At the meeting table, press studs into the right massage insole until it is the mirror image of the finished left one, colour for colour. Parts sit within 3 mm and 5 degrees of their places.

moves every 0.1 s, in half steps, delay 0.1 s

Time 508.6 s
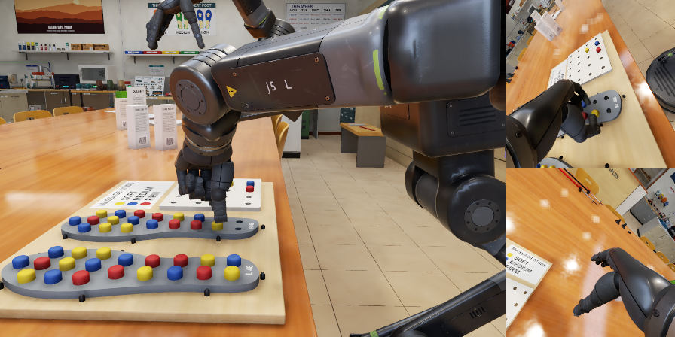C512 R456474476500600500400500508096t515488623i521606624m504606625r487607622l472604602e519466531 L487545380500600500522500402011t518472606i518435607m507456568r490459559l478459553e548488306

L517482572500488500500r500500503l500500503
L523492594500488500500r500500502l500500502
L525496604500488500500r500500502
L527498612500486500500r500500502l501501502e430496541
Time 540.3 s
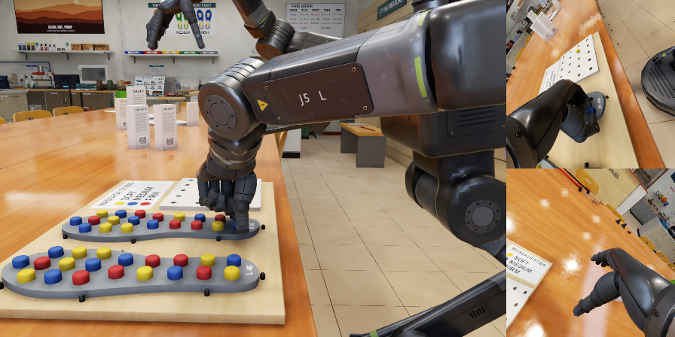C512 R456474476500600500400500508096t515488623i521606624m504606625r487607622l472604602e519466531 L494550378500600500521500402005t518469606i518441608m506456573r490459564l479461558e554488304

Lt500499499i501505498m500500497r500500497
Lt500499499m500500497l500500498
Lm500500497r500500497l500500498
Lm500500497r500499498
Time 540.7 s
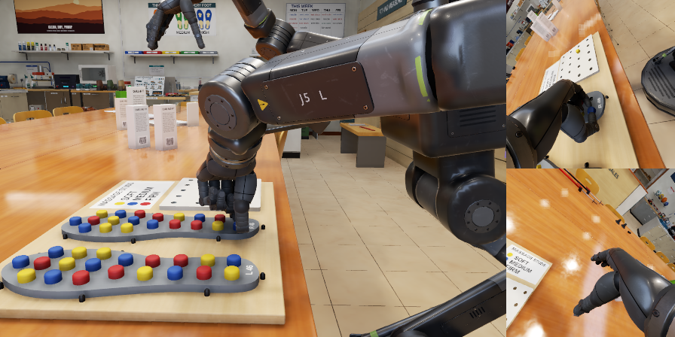C512 R456474476500600500400500508096t515488623i521606624m504606625r487607622l472604602e519466531 L494549378500600500521500402005t518468606i518441608m506456569r490459561l479460555e554488304

Lr500499498
Lm500499498l500499499
L500502500
L500504500
L500506500t500498499i501506498r500499499
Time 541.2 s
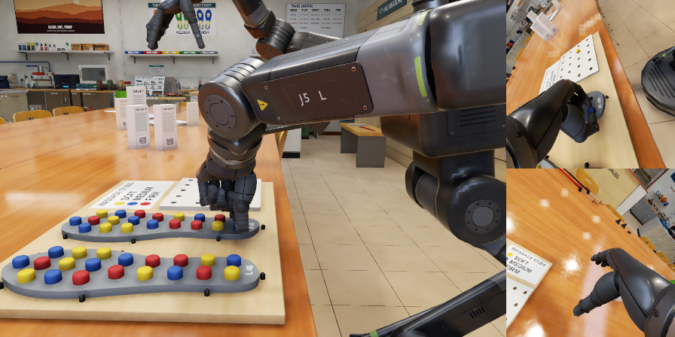C512 R456474476500600500400500508096t515488623i521606624m504606625r487607622l472604602e519466531 L494550378500600500521500402005t518468606i518441608m506455565r490459558l479459553e554488304

L502508500t500497498i501506497m500500499l500499499
L502510500t500496498i501507497r500499498
L502512500m500500498l500499499
Lt500495498i502508497l500500499
Li502509496
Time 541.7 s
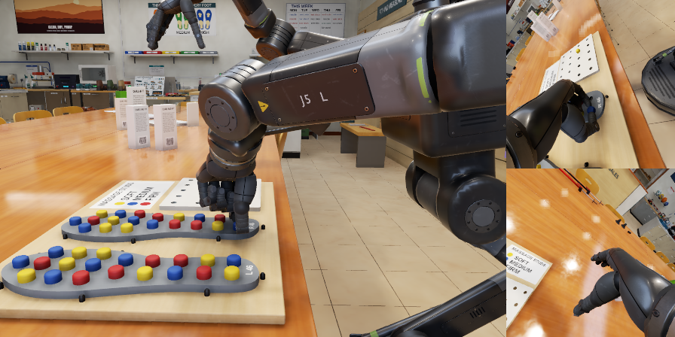C512 R456474476500600500400500508096t515488623i521606624m504606625r487607622l472604602e519466531 L494550378500600500521500402005t518468606i518441608m506455563r490457557l478458552e554488304

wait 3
L504508500t499497499i500505498
L504504502t501500500i500501500
L504502502t500501500i500499500
L502498502t500502500i500498500
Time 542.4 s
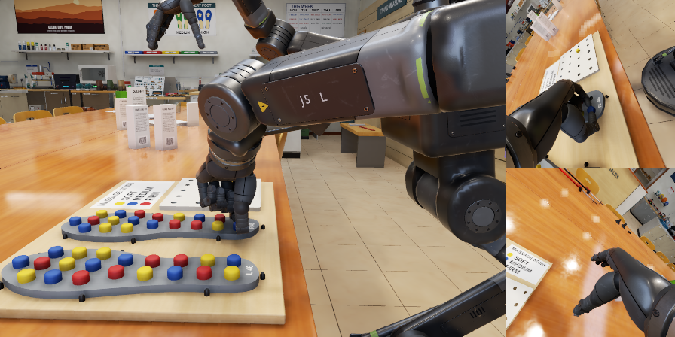C512 R456474476500600500400500508096t515488623i521606624m504606625r487607622l472604602e519466531 L494550378500600500521500402005t518468606i519440608m506455563r490457556l478458551e554488304

L502496502t500503501i500497500
L502494502t500504501i500497500
L502490502t500504500
L502486502t499501500i499497500m500501505r500501504l500500502
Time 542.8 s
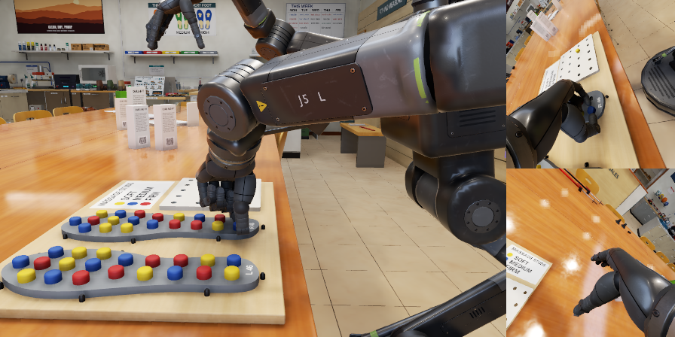C512 R456474476500600500400500508096t515488623i521606624m504606625r487607622l472604602e519466531 L494550378500600500521500402010t518472606i519437608m506455563r490457556l478458551e554488304

L502478502m500500506l500501503
L502472504m500500506r500503505
L502468514500498500500m500500506r500501505l501502505
L502468528500494500500m500501505r500501505l501501503
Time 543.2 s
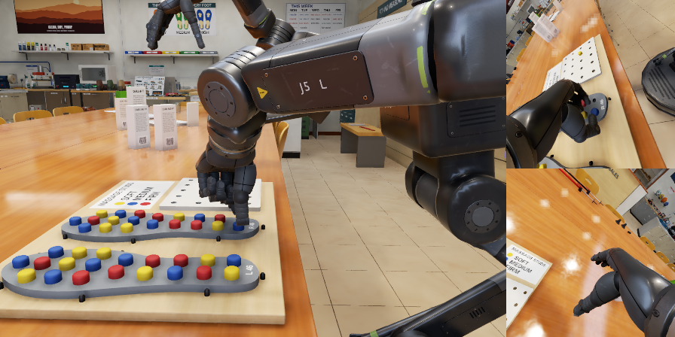C512 R456474476500600500400500508096t515488623i521606624m504606625r487607622l472604602e519466531 L494546378500600500521500402012t518472606i518435608m506456569r490460561l478459554e554487304

L498476552500492500500r500499503l500500503
L493486572500490500500m500500502r500500502l500500502
L491494590500490500500e432498529
L491496600500488500500l501501502
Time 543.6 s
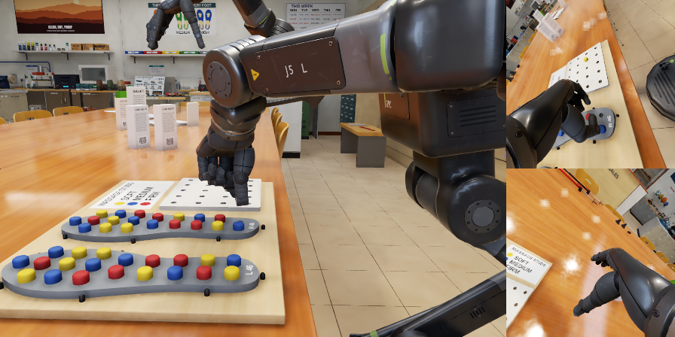C512 R456474476500600500400500508096t515488623i521606624m504606625r487607622l472604602e519466531 L493542389500600500527500404011t517472606i518434608m506457574r490460566l478460558e549487306

L491496608500488502500
L491498612500488502500
L491498610500488502500
L491498608500488500500e417498571
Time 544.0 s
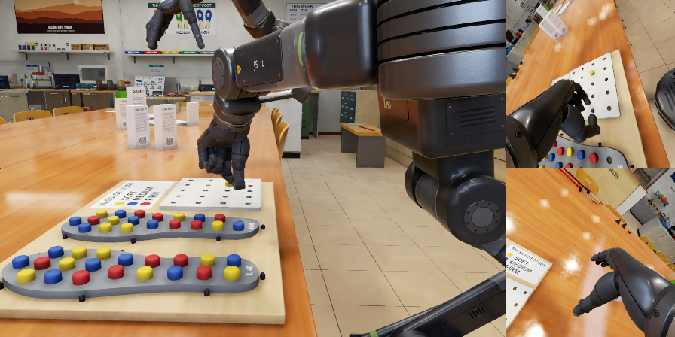C512 R456474476500600500400500508096t515488623i521606624m504606625r487607622l472604602e519466531 L491542409500600499534499406012t517472606i518434608m506456574r490460566l479461560e533487314

L491496604502488500500
L491496598502488500500
L493500584500488500500
L495502572500488502500
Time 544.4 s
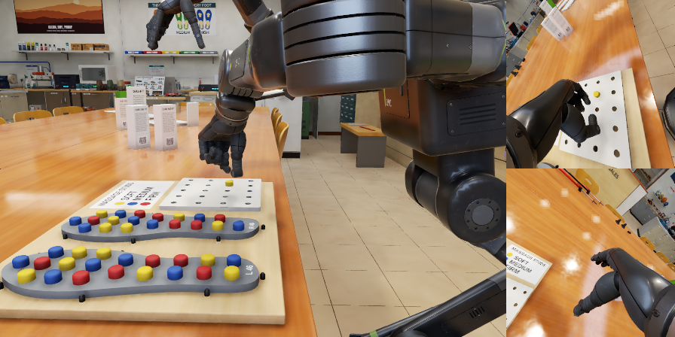C512 R456474476500600500400500508096t515488623i521606624m504606625r487607622l472604602e519466531 L489542428501600500541500409012t517472606i518434608m506456574r490460566l479461560e518487328

L498508554500490502500
L500512538502492502500e478506534
L500518520
L500520506
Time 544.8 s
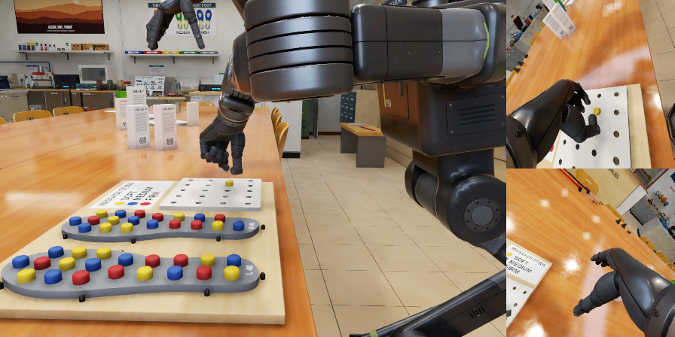C512 R456474476500600500400500508096t515488623i521606624m504606625r487607622l472604602e519466531 L488544438500600500547500412012t517472606i518434608m506456574r490460566l479461560e511489339

L500522500500500500500
L502520498
L502516500
L502512500
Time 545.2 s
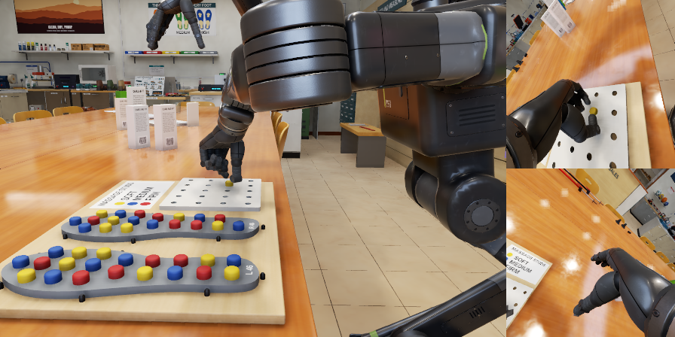C512 R456474476500600500400500508096t515488623i521606624m504606625r487607622l472604602e519466531 L488548439500600500547500412012t517472606i518434608m506456574r490460566l479461560e510491340

L502508500
L502506500
L500502500
L500500500
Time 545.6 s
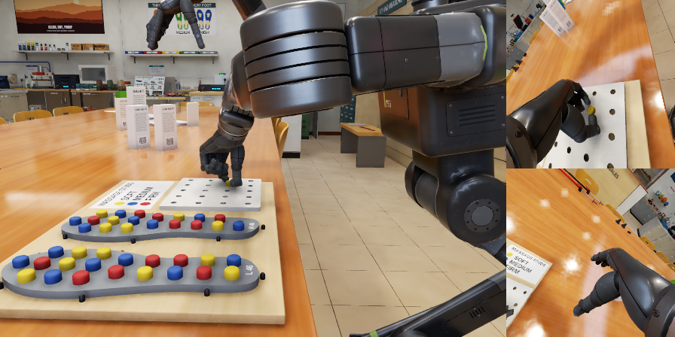C512 R456474476500600500400500508096t515488623i521606624m504606625r487607622l472604602e519466531 L488550439500600500547500412012t517472606i518434608m506456574r490460566l479461560e510492340

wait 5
Lt500495500i500505500
hold
Li500505500
Lt500498500i501505500
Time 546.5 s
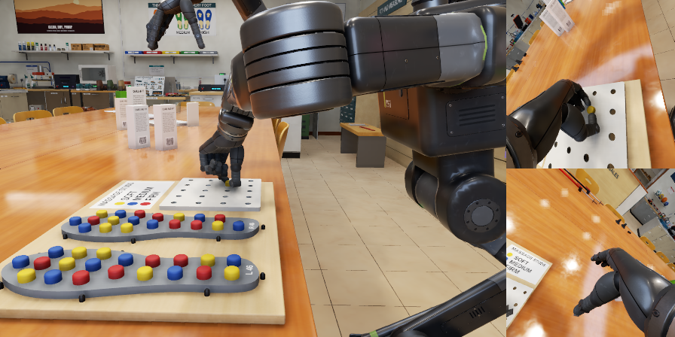C512 R456474476500600500400500508096t515488623i521606624m504606625r487607622l472604602e519466531 L488550439500600500547500412006t517469606i518438608m506456574r490460566l479461560e510492340

Lt500501499i500502499
Lt501498498i501504498m500500498r500500498l500499498
Lt501494496i501506496m500500497r500500497l500500497
Lm500500497
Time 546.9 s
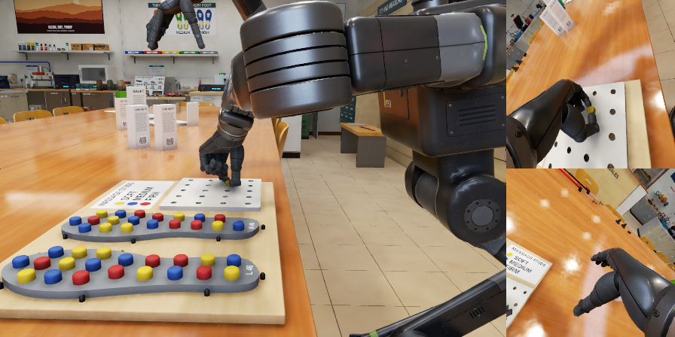C512 R456474476500600500400500508096t515488623i521606624m504606625r487607622l472604602e519466531 L488550439500600500547500412006t518469606i518440608m506456574r490460566l479461559e510492340

Lt500493497i501508497m500500497r500500497l501500497
Lm500500497r500500497
Lm500500497r500500497l501499498
Lm500500497r500500497l500500498
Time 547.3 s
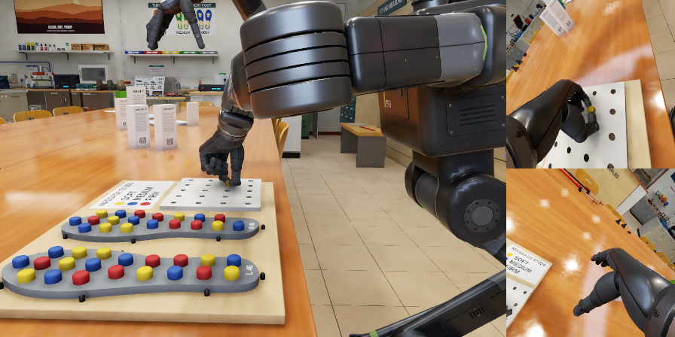C512 R456474476500600500400500508096t515488623i521606624m504606625r487607622l472604602e519466531 L488550439500600500547500412004t518467606i518440608m507456570r490460562l479461555e510492340

hold
Lm500500497r500499497l500500498
hold
Lm500500497l500499498
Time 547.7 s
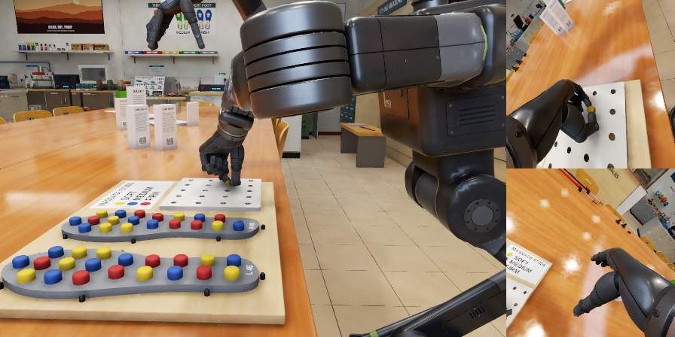C512 R456474476500600500400500508096t515488623i521606624m504606625r487607622l472604602e519466531 L488550439500600500547500412004t518467606i518440608m507456566r491460558l479460553e510492340

Lm500499498r499499499
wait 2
L502496500m500499499r500499499l500499500
L502494500
L502486500
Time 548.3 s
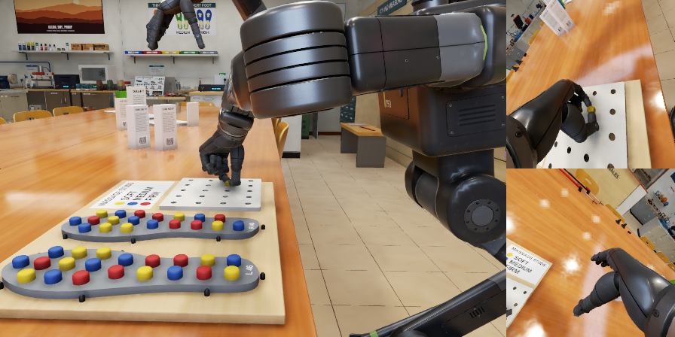C512 R456474476500600500400500508096t515488623i521606624m504606625r487607622l472604602e519466531 L488550439500600500547500412004t518467606i518440608m507455563r490458557l479459551e510492340

L502478500
L502472500
L504468498
L504464488500498500500
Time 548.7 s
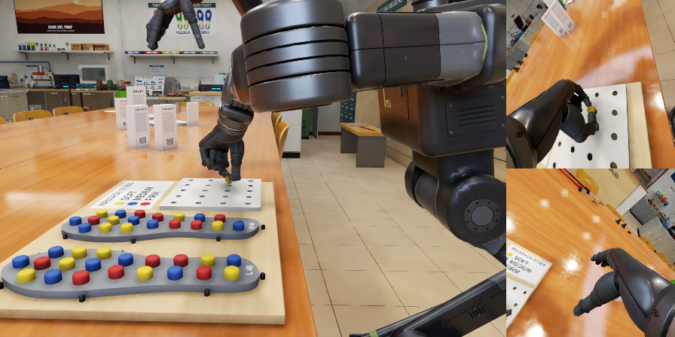C512 R456474476500600500400500508096t515488623i521606624m504606625r487607622l472604602e519466531 L488547439500600500547500412005t518467606i518440608m507455562r490458556l478459551e510491340

L504462474500496500500
L508470450500494500500
L513482428500494500500e545484438
L513492414500492500500i502509495r500499499
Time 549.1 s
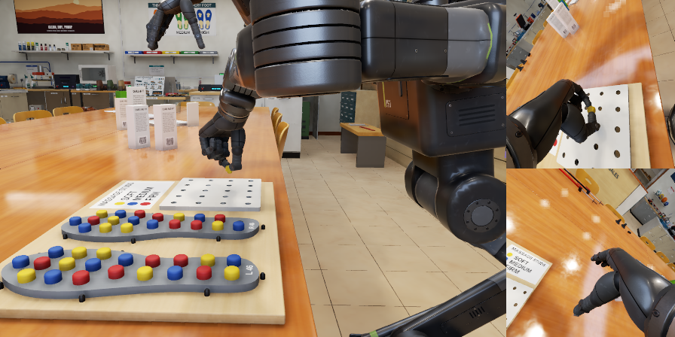C512 R456474476500600500400500508096t515488623i521606624m504606625r487607622l472604602e519466531 L489541434500600500549500413005t518467606i518440608m507455562r490458556l478459551e513488335

L511496412500492500500
L511498414500492500500
L511498416498494500500
L509498418498494498500
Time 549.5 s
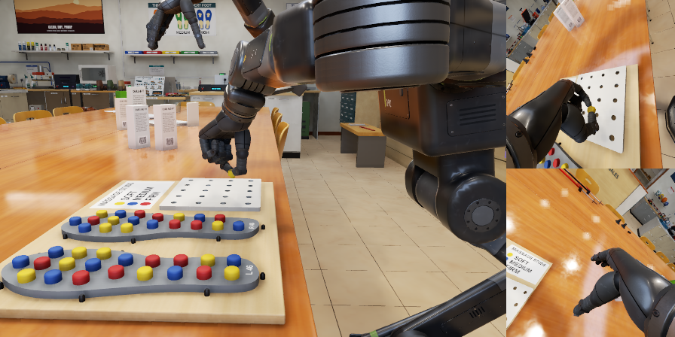C512 R456474476500600500400500508096t515488623i521606624m504606625r487607622l472604602e519466531 L490540417499600500554501416005t518467606i518440608m507455562r490457556l478459551e525486321

L509496418498494498500
L511496420500492500500
L515496418500492500500
L513498422500492500500
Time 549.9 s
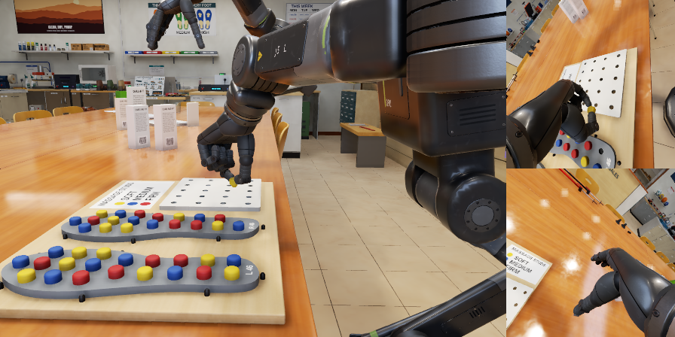C512 R456474476500600500400500508096t515488623i521606624m504606625r487607622l472604602e519466531 L492539401500600500557500418005t518467606i519440608m507455562r490457556l478459551e539486311

L511502432500494500500
L508506448500494500500
L508510462498492500500
L506512480498492500500
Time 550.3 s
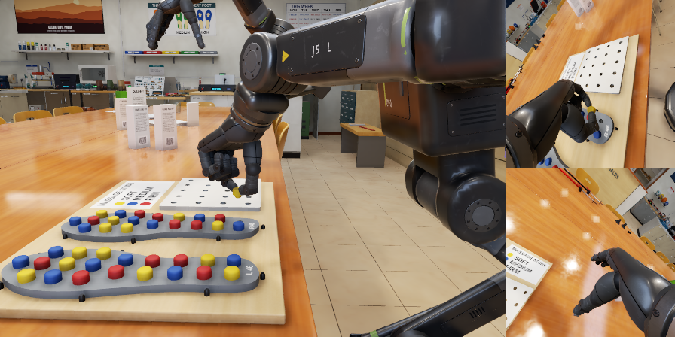C512 R456474476500600500400500508096t515488623i521606624m504606625r487607622l472604602e519466531 L494540388500600500561501421005t518467606i519440608m507455562r490457556l478459551e553486304

L502512492498492500500
L500510500500494500500
L502508502500492500500
L502504502500492500500
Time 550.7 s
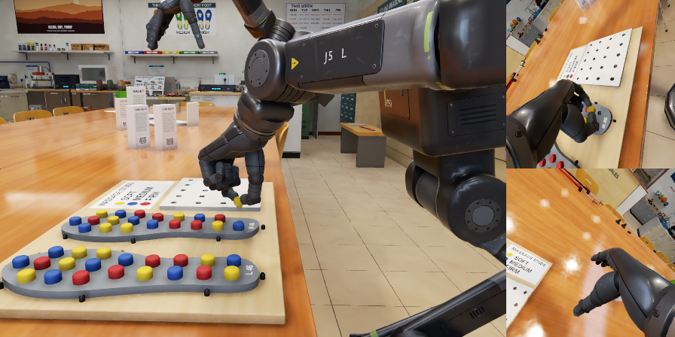C512 R456474476500600500400500508096t515488623i521606624m504606625r487607622l472604602e519466531 L494543385500600500565500424005t518467606i519440608m507455562r490457556l478459551e555486303

L502500502500492500500
L502498502500494500500
L502498502500494500500
L502498502500494500500
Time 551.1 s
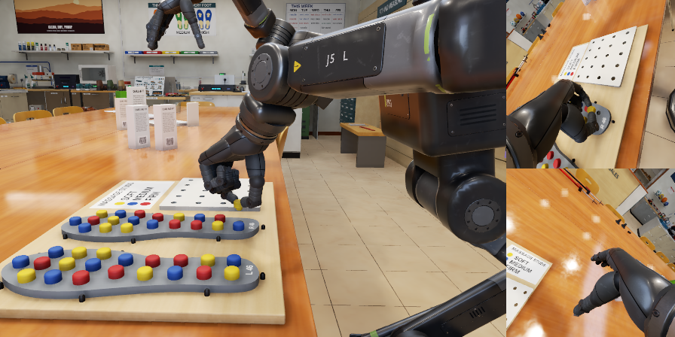C512 R456474476500600500400500508096t515488623i521606624m504606625r487607622l472604602e519466531 L494544385500600500569500427005t518467606i519440608m507455562r490457556l478459551e555487303

L502498502500494500500
hold
hold
hold
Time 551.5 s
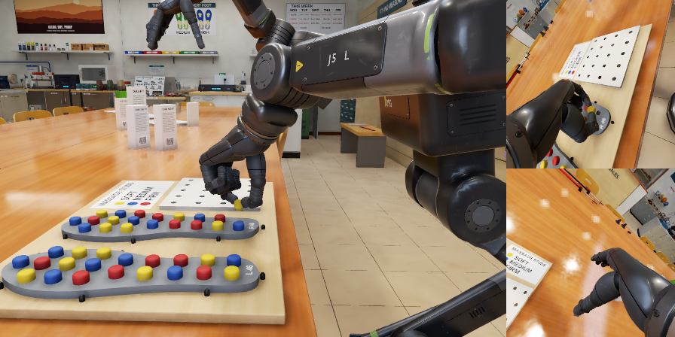C512 R456474476500600500400500508096t515488623i521606624m504606625r487607622l472604602e519466531 L495544385500600500571500430005t518467606i519440608m507455562r490457556l478459551e555487303

L502504500
L504510500
L504514498
L504514500
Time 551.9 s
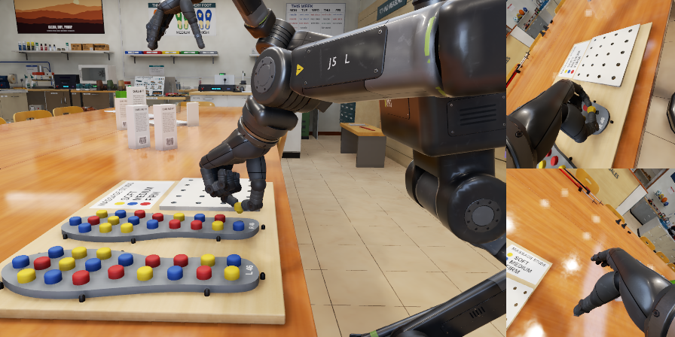C512 R456474476500600500400500508096t515488623i521606624m504606625r487607622l472604602e519466531 L495545385500600500571500430005t518467606i519440608m507455562r490457556l478459551e555487303

L502512500
L502508502
L502504502t501494498
hold
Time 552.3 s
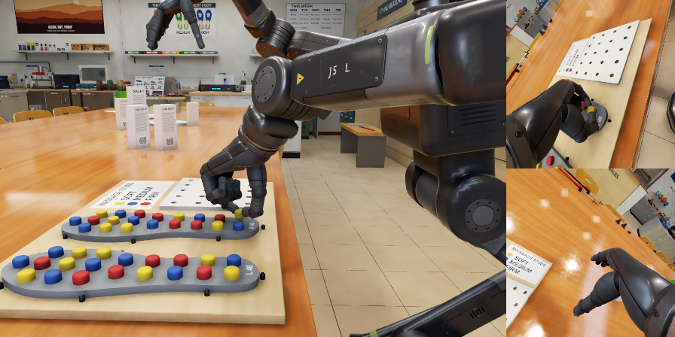C512 R456474476500600500400500508096t515488623i521606624m504606625r487607622l472604602e519466531 L495548385500600500571500430005t518467606i519440608m507455562r490457556l478459551e555487303

L502500502
hold
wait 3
L500498502
L498498502
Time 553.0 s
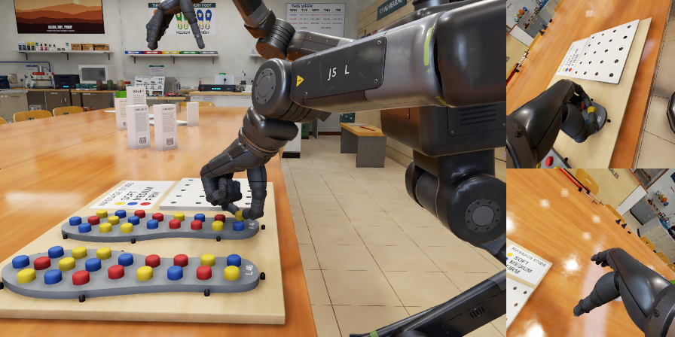C512 R456474476500600500400500508096t515488623i521606624m504606625r487607622l472604602e519466531 L495548385500600500571500430005t518468607i519441608m507455562r490457556l478459551e555488303

hold
L500498502
hold
hold
hold
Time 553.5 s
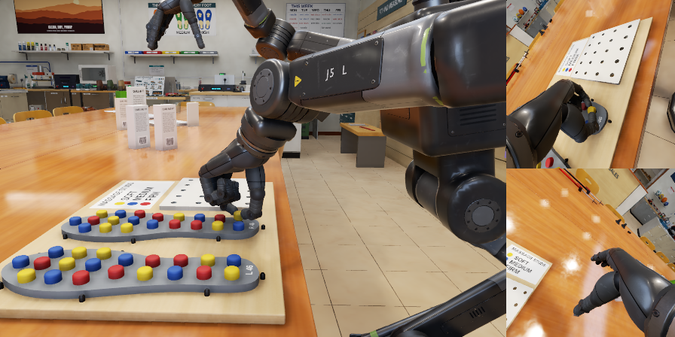C512 R456474476500600500400500508096t515488623i521606624m504606625r487607622l472604602e519466531 L494548385500600500571500430005t518468607i519441608m507455562r490457556l478459551e555488303

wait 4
L502500502
hold
L502502502
L502502500
L502504500
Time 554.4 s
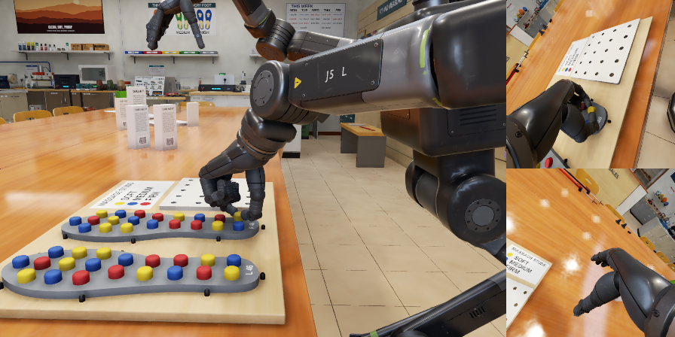C512 R456474476500600500400500508096t515488623i521606624m504606625r487607622l472604602e519466531 L494549385500600500571500430005t518468607i519441608m507455562r490457556l478459551e555488303

L502506500
L502508502
L502510504
L502512504
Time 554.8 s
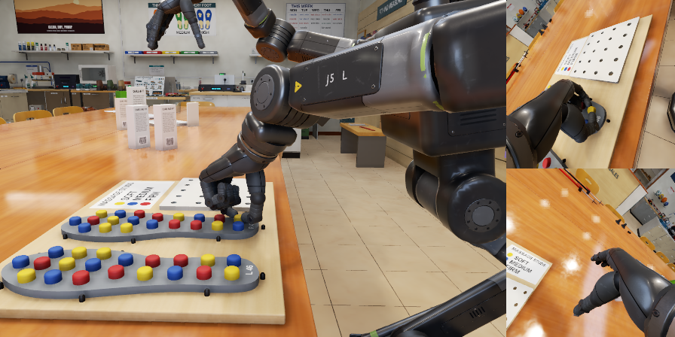C512 R456474476500600500400500508096t515488623i521606624m504606625r487607622l472604602e519466531 L494550385500600500571500430005t518468607i519441608m507455562r490457556l478459551e555488303

L502514502
hold
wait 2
L502508502t500497499i500504498
L502504502t500500501i500501500
